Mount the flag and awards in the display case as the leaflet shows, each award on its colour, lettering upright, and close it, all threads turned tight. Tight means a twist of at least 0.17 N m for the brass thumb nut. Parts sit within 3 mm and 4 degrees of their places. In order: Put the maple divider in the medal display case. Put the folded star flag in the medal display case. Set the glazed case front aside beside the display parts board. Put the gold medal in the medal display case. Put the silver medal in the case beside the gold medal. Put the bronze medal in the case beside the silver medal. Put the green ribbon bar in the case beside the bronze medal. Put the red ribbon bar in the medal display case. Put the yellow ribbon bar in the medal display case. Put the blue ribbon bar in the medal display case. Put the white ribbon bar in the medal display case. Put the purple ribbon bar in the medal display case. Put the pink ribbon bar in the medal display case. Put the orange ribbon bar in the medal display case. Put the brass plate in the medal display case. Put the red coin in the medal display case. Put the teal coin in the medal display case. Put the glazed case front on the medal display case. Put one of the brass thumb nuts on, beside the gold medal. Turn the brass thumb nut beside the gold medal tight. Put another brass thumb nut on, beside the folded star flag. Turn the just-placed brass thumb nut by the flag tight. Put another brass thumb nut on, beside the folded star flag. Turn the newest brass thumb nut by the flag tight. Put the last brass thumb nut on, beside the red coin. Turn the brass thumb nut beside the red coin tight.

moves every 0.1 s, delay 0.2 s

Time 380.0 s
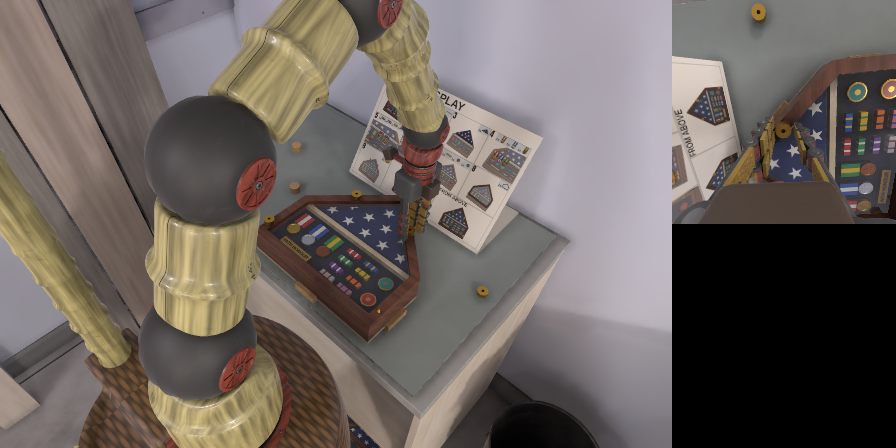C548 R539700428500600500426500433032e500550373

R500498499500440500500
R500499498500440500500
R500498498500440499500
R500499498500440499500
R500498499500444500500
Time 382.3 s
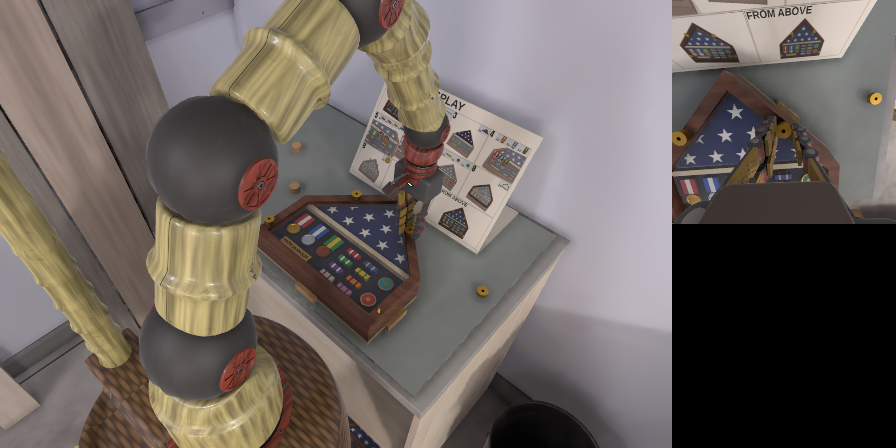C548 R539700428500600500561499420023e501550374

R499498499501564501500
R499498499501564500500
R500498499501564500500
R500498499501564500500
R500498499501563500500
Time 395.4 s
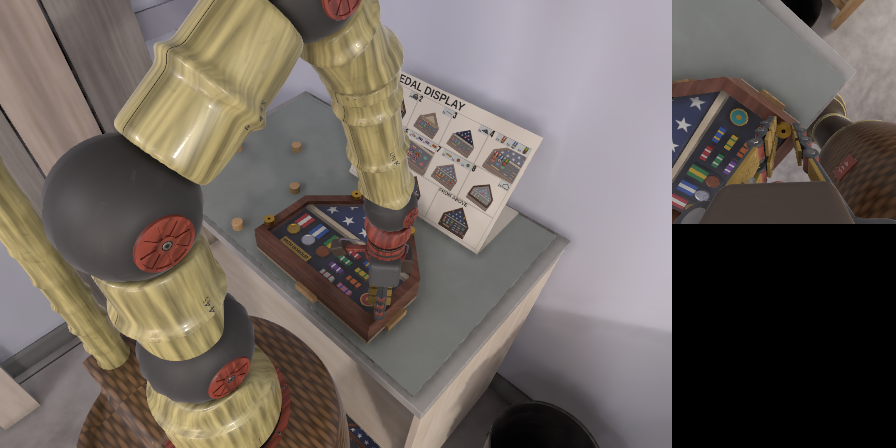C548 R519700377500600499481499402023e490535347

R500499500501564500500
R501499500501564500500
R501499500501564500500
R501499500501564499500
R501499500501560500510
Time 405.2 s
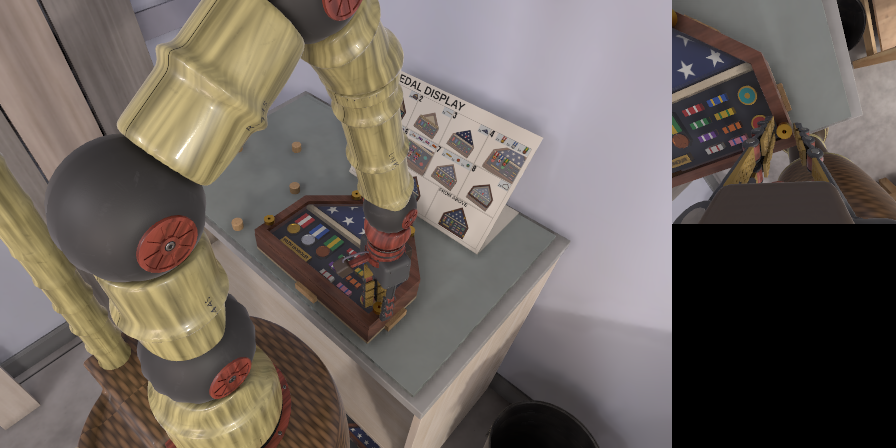C548 R519700377500600500554500416031e490535347

R500498499500436499500
R500499499500436499500
R500499499500435499500
R499499499499435500500
R500498498499436500500
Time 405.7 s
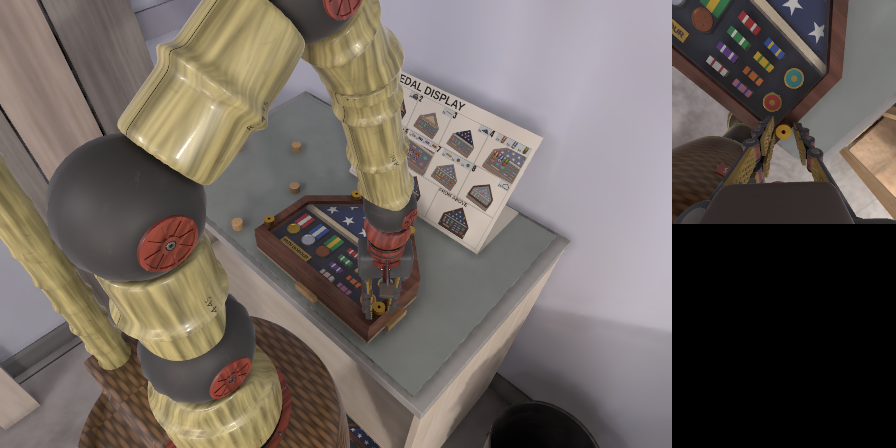C548 R519700377500600500599500512031e490535347

R500499498500436500500
R500499499500436500500
R500499499500436500500
R500498499500436499500
R500498499500436499500
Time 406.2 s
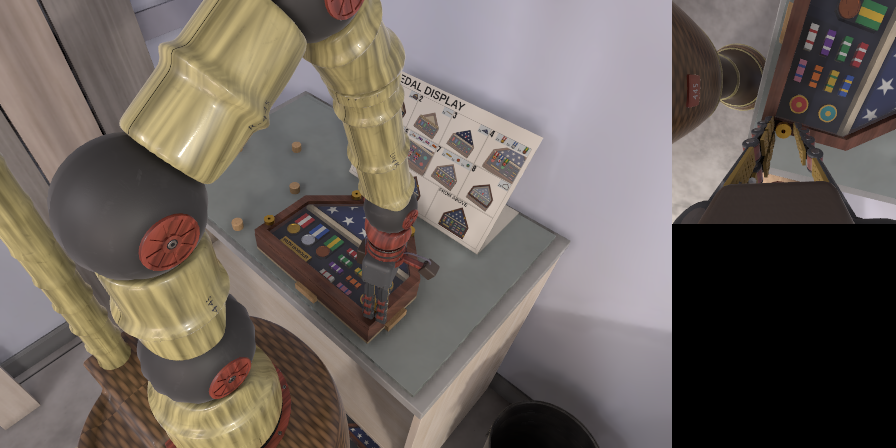C548 R519700377500600500532500595031e491535348

R499498498500449500500
R500499498500473500500
R500499499500492500500
hold
hold
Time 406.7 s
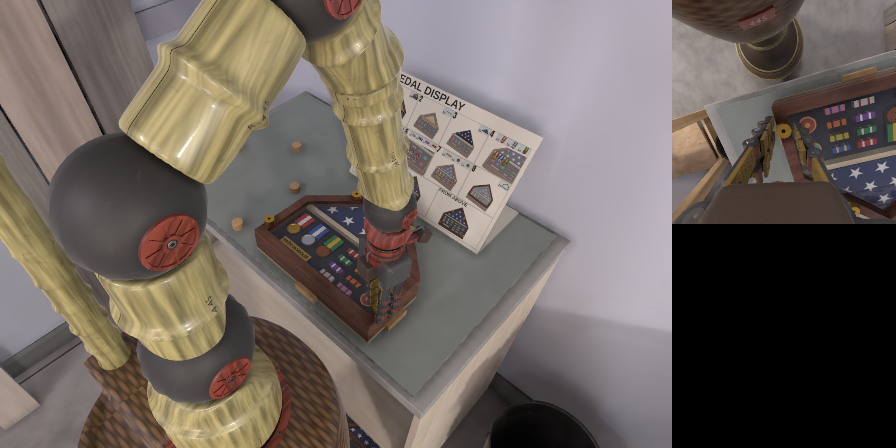C548 R519700377500600500446500584031e491535347

R500499498500500500488
hold
hold
R500498499
hold
hold
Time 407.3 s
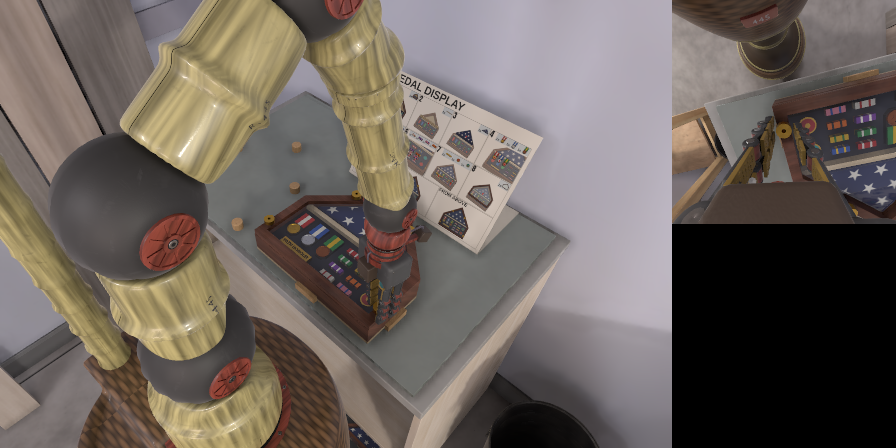C548 R519700377500600500445500583030e491535348

hold
hold
R500499499500504500495
R500499499500525500500
R500499499501548500500
R500499499501561500500
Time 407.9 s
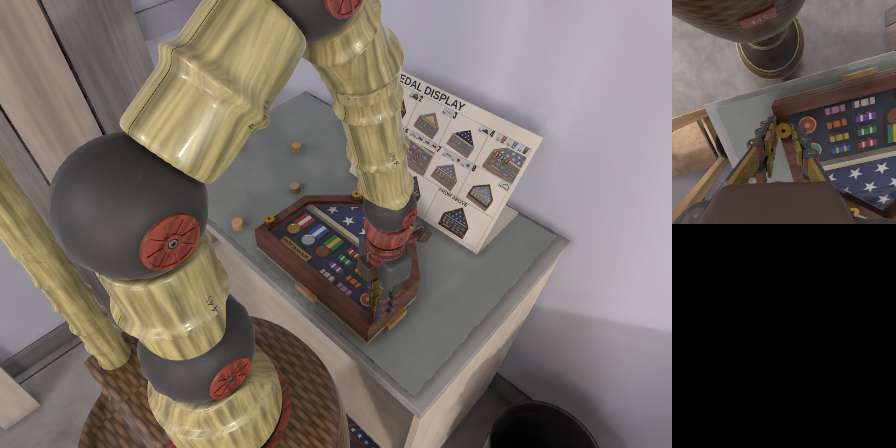C548 R519700377500600500446500584023e491535348

R500499499501564500500
R500499499501565501500
R499499499501565501500
R499499499501564500500
R499499499500564500500
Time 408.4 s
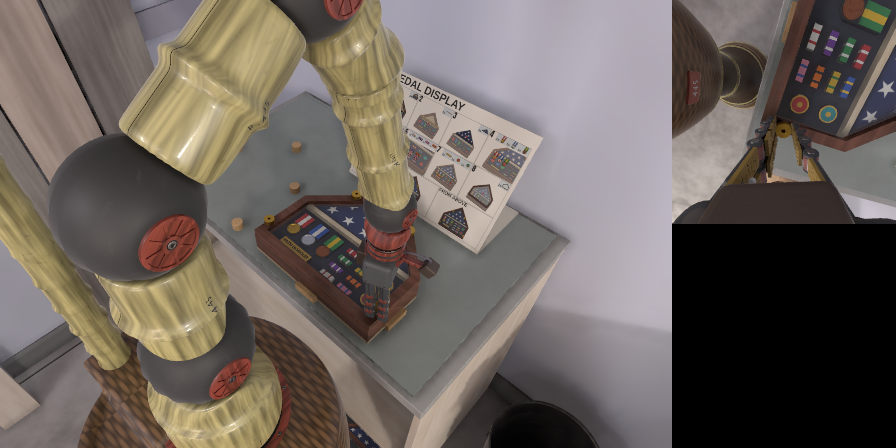C548 R519700377500600500550500587023e491535347

R499499500500564501500
R499499500501564501500
R499499500501565500500
R499499500501565500500
R499499500501564500500
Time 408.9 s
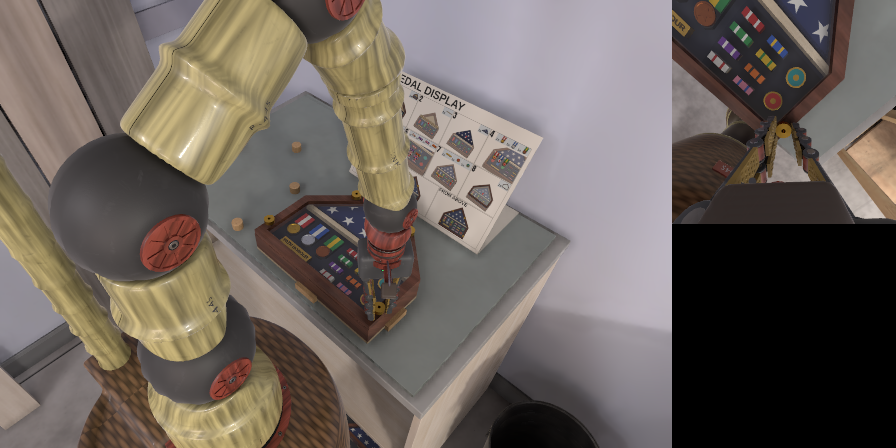C548 R519700377500600499600500493023e491535348

R500499500501564500500
R500499500501564500500
R500499501501565500500
R500499501502565500500
R500499500502564500500
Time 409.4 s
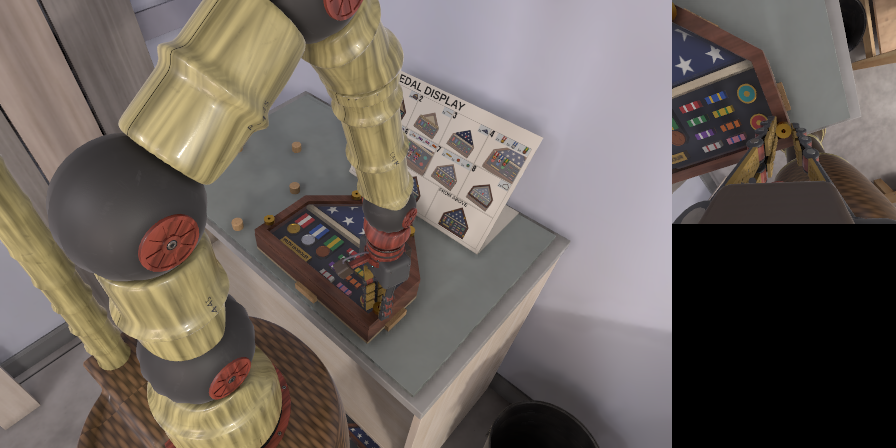C548 R518700377500600499537499407023e490535348

R501498500502564500500
R501498500501564500500
R501498500501565500500
R501498500501565500500
R501498500501564500500
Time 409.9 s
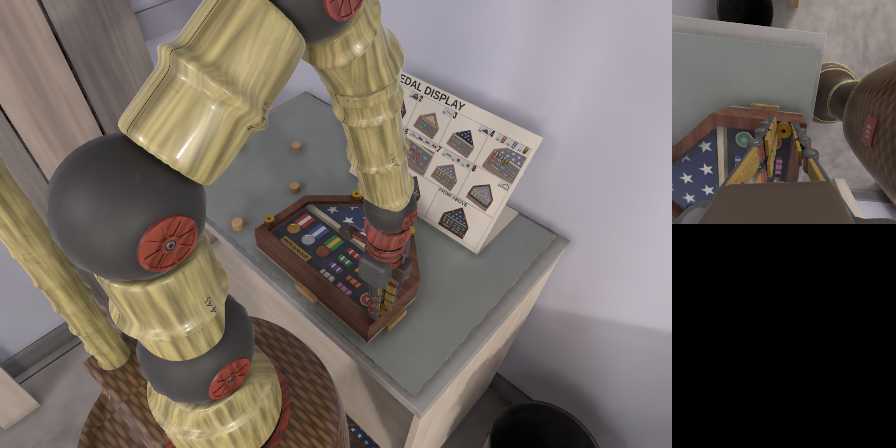C548 R518700377500600500432499426023e491536347

R501498500500564500500
R501498499500564500500
R501498499500560500510
R501498499501540500508
hold
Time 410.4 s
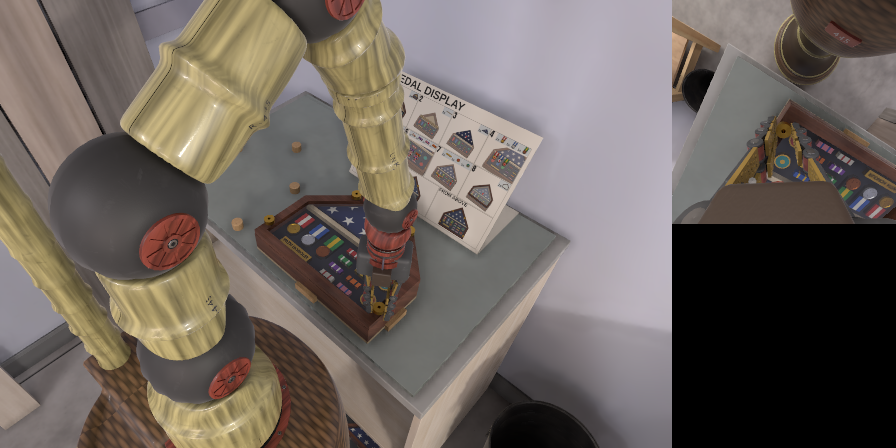C548 R518700377500600500402500518023e491535348

R500498499500503499500
hold
hold
R500499498500495500500
R500499498500475500500
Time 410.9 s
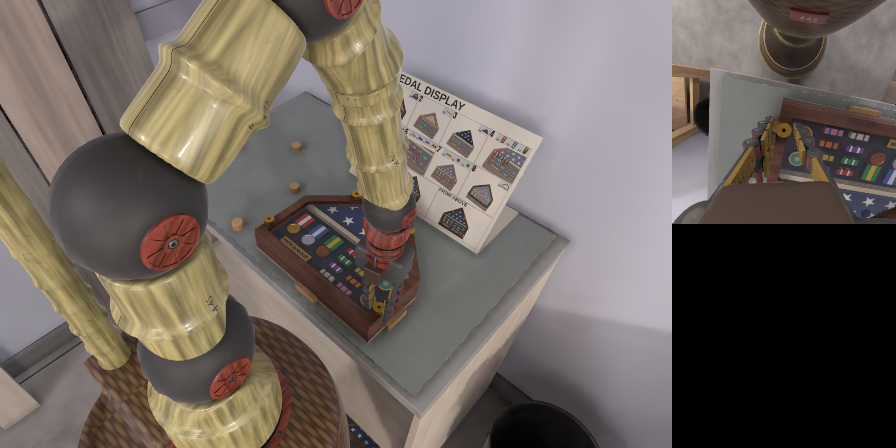C548 R519700377501600500414501552031e490535348

R500499498500452500500
R500499499500438500500
R500499499500436500500
R500498499499436500500
R500498498499436500500
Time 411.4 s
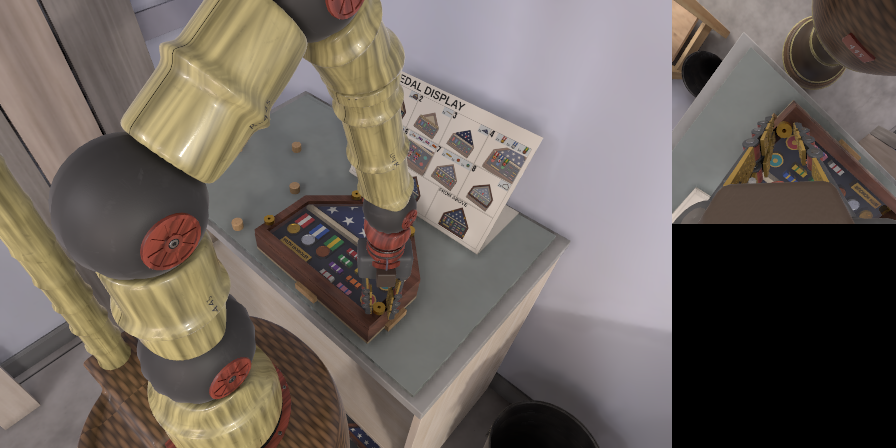C548 R519700377500600500401500488031e491535348

R500498499500435500500
R499499499500435500500
R500499499500435500500
R500499498500436500500
R500499499500436500500
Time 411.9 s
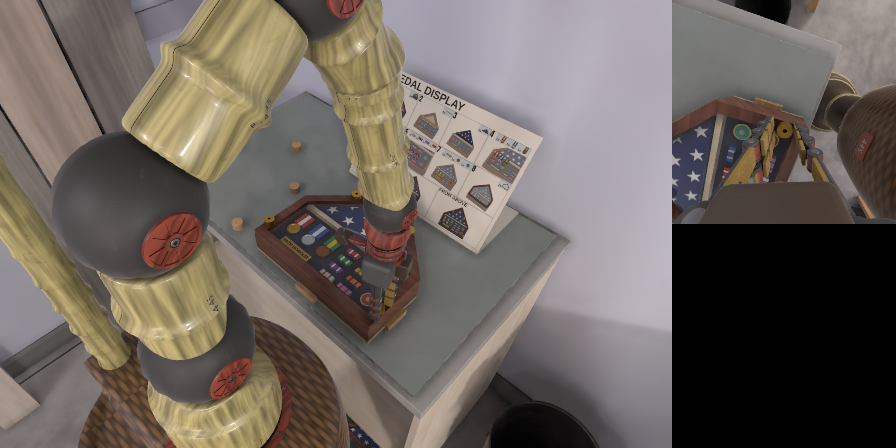C548 R518700377500600500468500405031e491535348

R500498499500436500500
R500498499500435499500
R500498498500435499500
R500499498499435499500
R500499499499436500500
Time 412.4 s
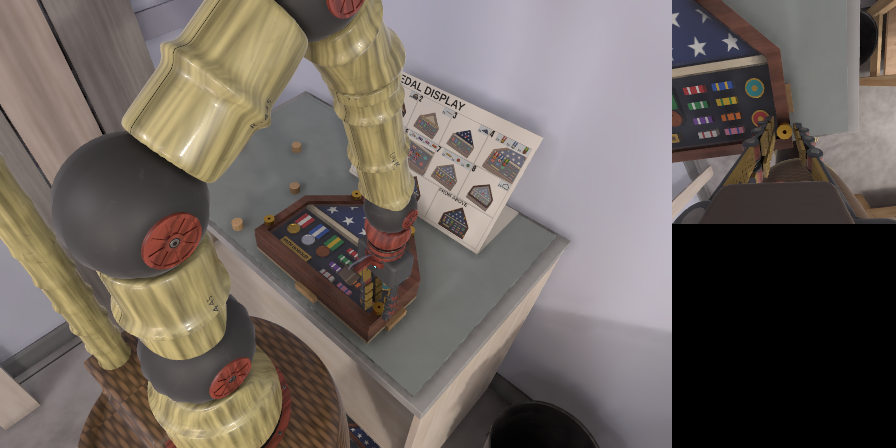C548 R519700377500600500572500430031e491535348

R500499499500436500500
R500499499500436500500
R500498499500436500500
R500498499500435500500
R500499499500435499500
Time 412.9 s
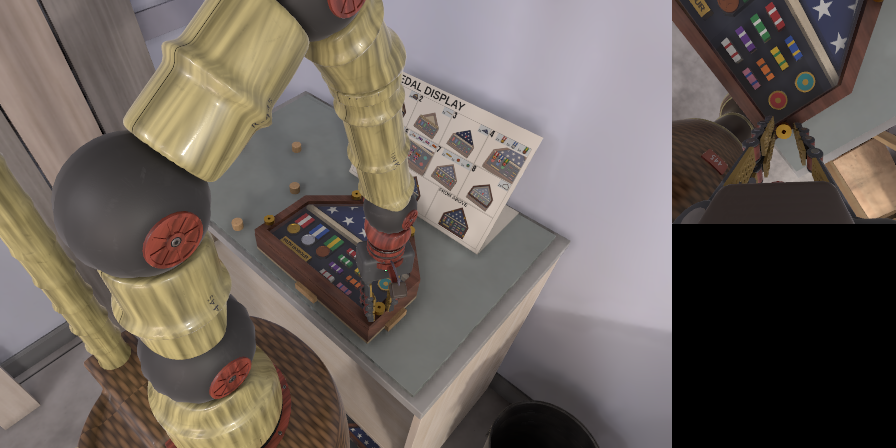C548 R519700377500600500594500534031e491535348

R500499498500436499500
R500499498500436499500
R500498499500436500500
R500499499499435500500
R500498499500440500500
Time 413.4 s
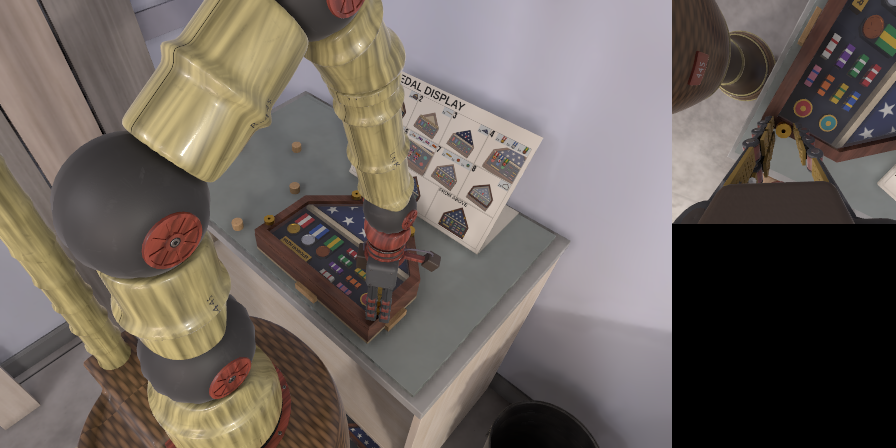C548 R519700377500600500509500600031e491535348

R500499499500461500500
R500498499500484500500
hold
hold
hold
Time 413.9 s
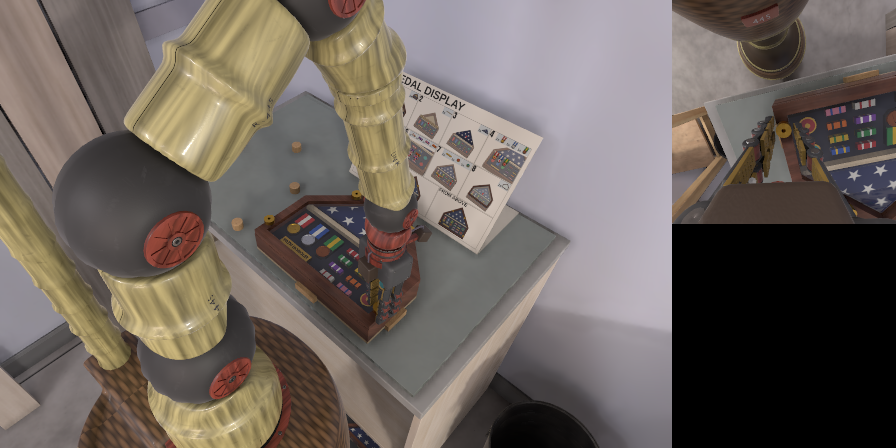C548 R519700377500600500444500583031e491535348

R500499498500500500488
hold
hold
hold
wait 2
R499499499501513500500
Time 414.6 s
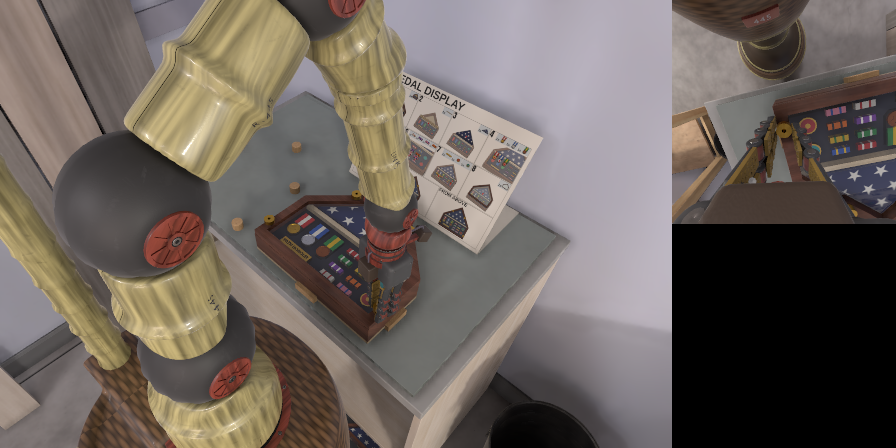C548 R519700377500600499444500583024e491535348

R499499499501537500494
R499499499501557500500
R500499499500564500500
R500499499500564501500
R500499500500564501500
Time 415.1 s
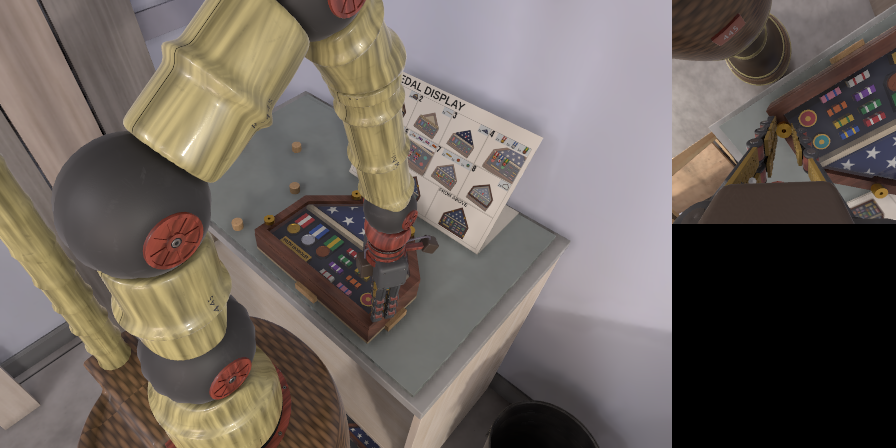C548 R519700377500600500484500599023e491535348

R500499500501565500500
R500499500501565500500
R500499500501564500500
R500499500501564500500
R500499500501565500500
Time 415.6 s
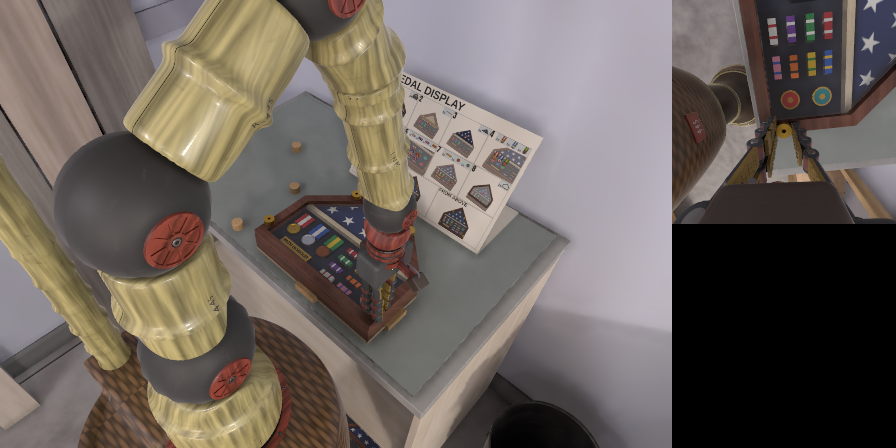C548 R519700377500600500582500557023e491535348

R500499500501565500500
R500499500501564500500
R500499500501564500500
R500499500501564500500
R500499500501565500500
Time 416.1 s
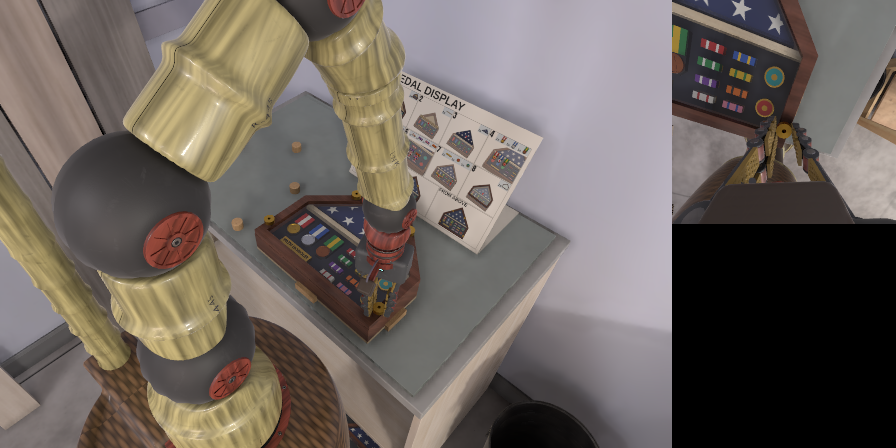C548 R519700377500600499587499451023e491535348

R500499500501565500500
R500499500502565500500
R500499500502564500500
R500499500501564500500
R500499500501564500500
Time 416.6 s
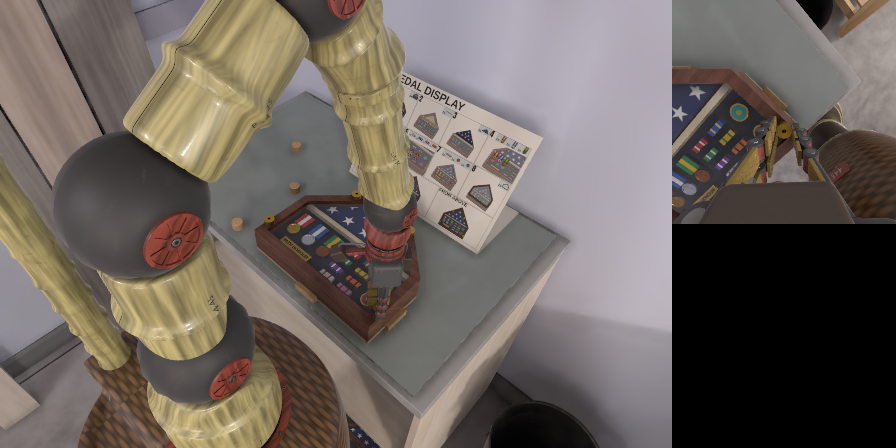C548 R519700377500600499493499400023e491535348

R500499500501565500500
R500499500501565500500
R500499500500565500500
R500499500500564500500
R500499500501564500500
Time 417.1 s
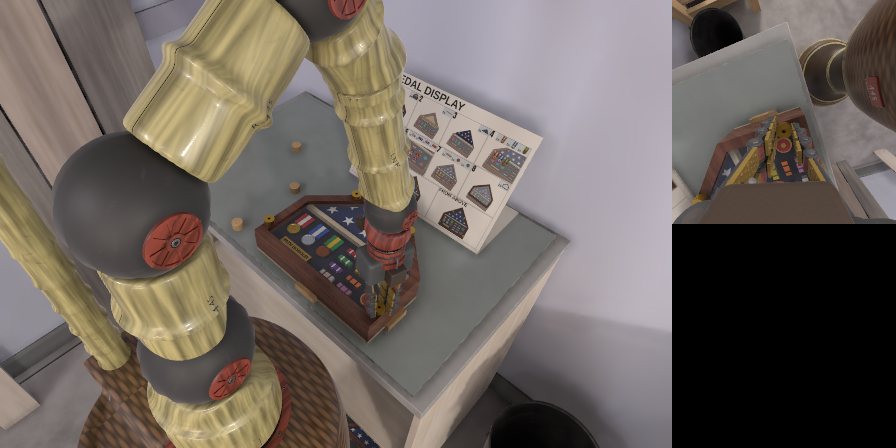C548 R519701377500600500407500463023e491535348

R500499500501551500510
R500498500501528500508
hold
hold
hold
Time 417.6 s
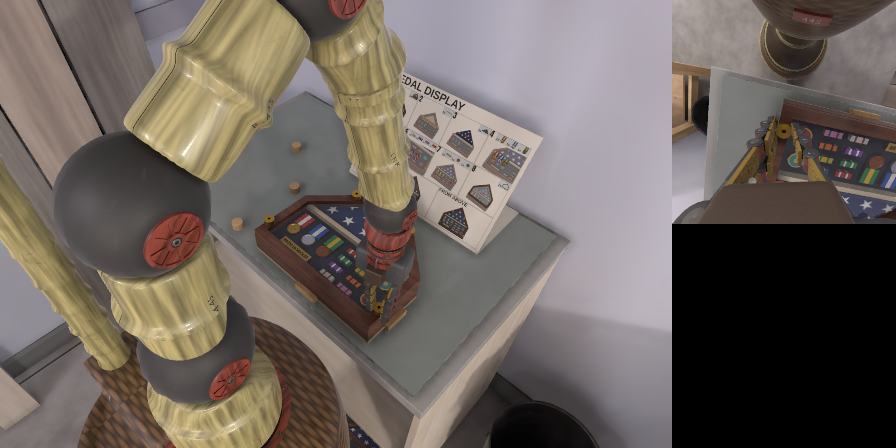C548 R519701377500600500414500551023e491535348

hold
R500499498500487500500
R500499498500465500500
R500499498500448499500
R500499499500441499500
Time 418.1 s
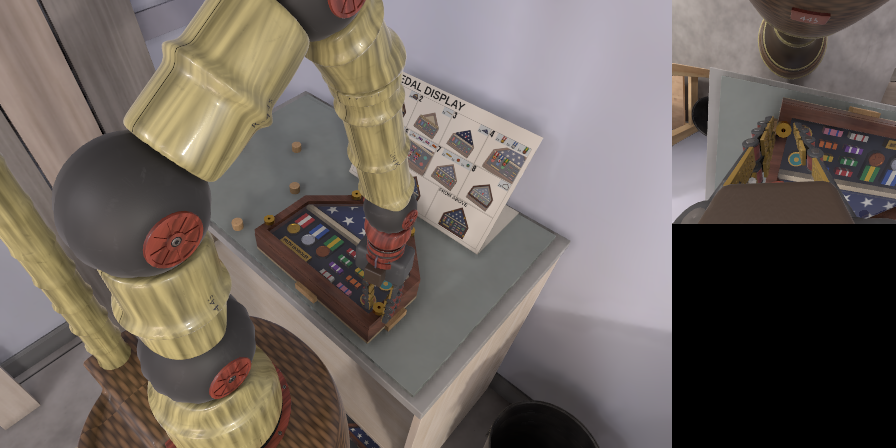C548 R519700377500600500412500547031e491535348

R499499499500440500500
R500498499499440500500
R500498499499440500500
R500498499500440500500
R500499498500440500500
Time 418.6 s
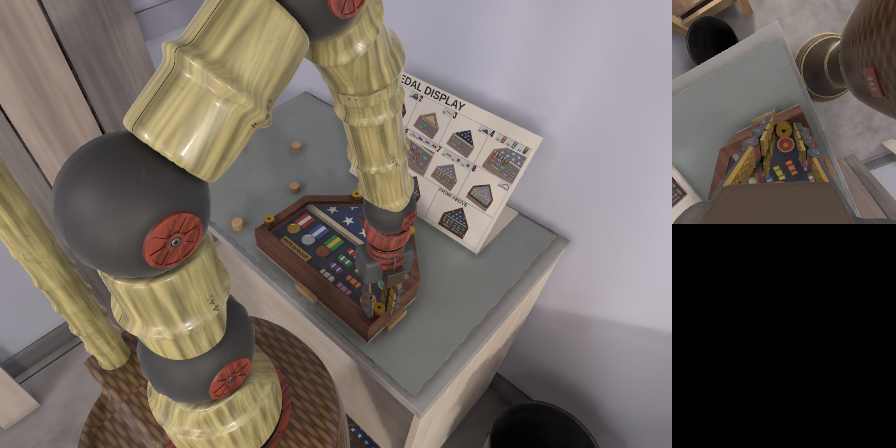C548 R518701377500600500412500453031e491535348

R500499498500440500500
R500499498500440500500
R500499499500440500500
R500499499500440500500
R500498499500440499500
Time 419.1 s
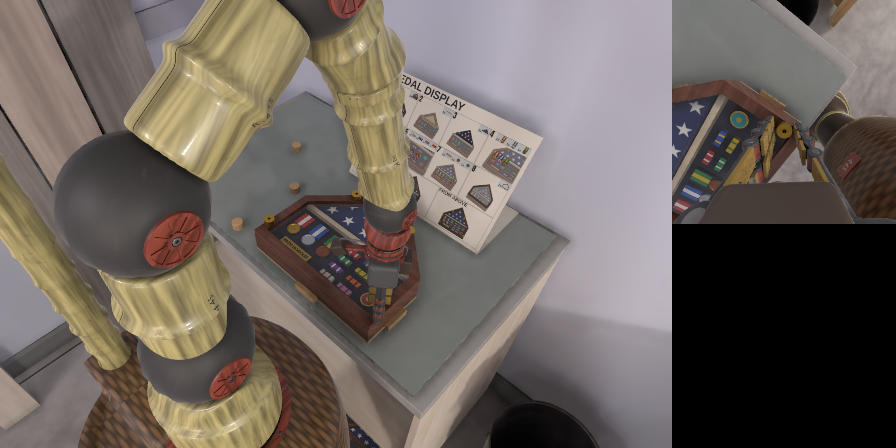C548 R519701377500600500497500400031e491535348

R500498499500453499500
R500499499500475500500
R500499499
hold
hold
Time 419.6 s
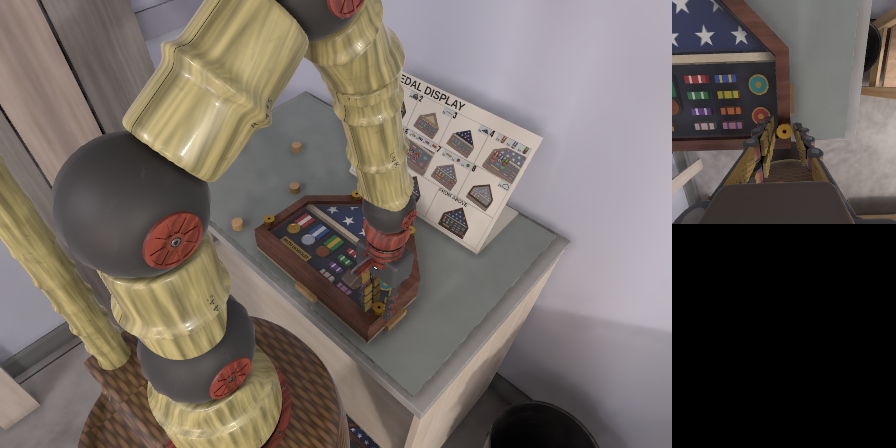C548 R518701377500600500573500431031e491535348

R500499498500500500485
hold
hold
hold
hold
R499498499
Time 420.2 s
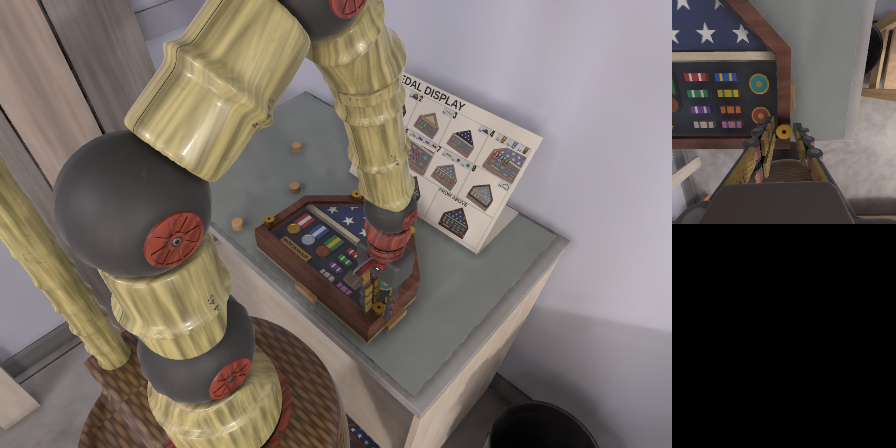C548 R519701377500600500573500432028e491535348

hold
R499498499500500500492
R499498499500504500500
R499498499500525500500
R499498499500547500500
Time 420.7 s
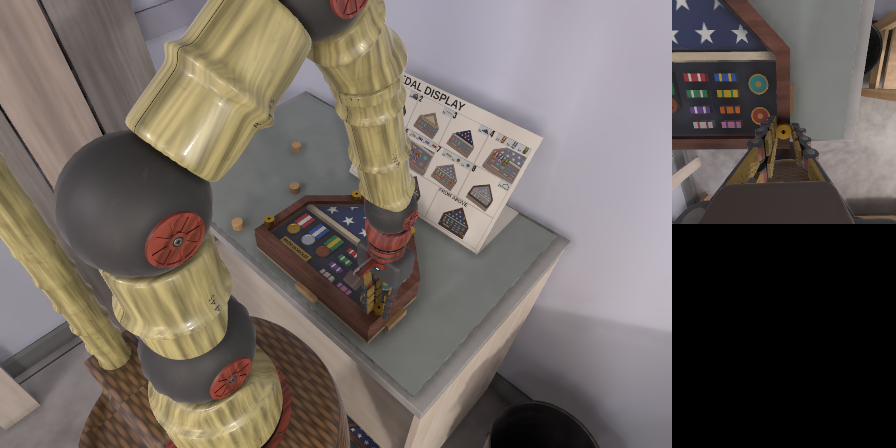C548 R519701377500600500573500432022e491535348

R499498499501560500500
R499498500501563500500
R499498500501564500500
R499498500501564501500
R499498500501564500500
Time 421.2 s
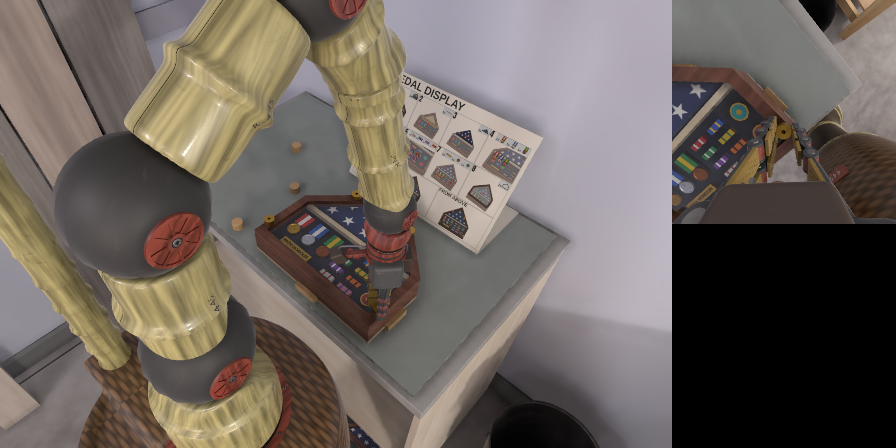C548 R519701377500600500496500400022e491535348

R499498501501564500500
R500498501501563500500
R500498501501561500500
R500498501501553500500
R501498500501541500500
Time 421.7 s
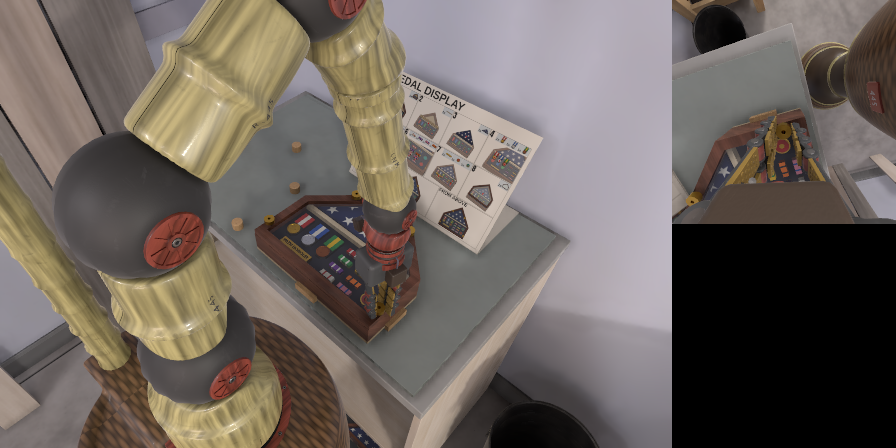C548 R518701377500600500409500458023e491535348

R501498499501524500500
hold
hold
hold
hold
